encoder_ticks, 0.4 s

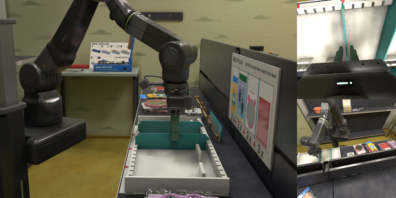R joints 96 49 66 0 64 -28, -72 -589 45, 0 0 -100, 93 38 0, 22. Torso joints 479. Base. Camera -909 -870 342, 90 39 -22, 40 -92 0
3145,2611,2804,2049,2775,1724,22,479,0,0,2048

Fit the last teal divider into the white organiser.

3144,2588,2788,2051,2815,1724,22,479,0,0,2048
